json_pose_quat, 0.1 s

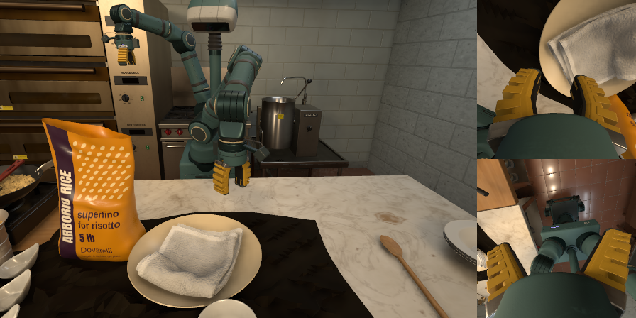R 390 48 448, 0 0 -100, 0 -100 0, 87. L -30 710 190, 0 0 -100, 78 63 0, 42. Camera 5 1302 490, -8 -93 -36, -100 8 2
{"right": {"position": [0.390, 0.048, 0.448], "rotation": [0.000, -1.000, 0.000, 0.000], "gripper": 0.087}, "left": {"position": [-0.030, 0.710, 0.190], "rotation": [0.000, 0.432, 0.902, 0.001], "gripper": 0.042}}

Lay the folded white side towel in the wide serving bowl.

{"left": {"position": [-0.001, 0.709, 0.181], "rotation": [0.002, 0.502, 0.865, 0.000], "gripper": 0.041}}
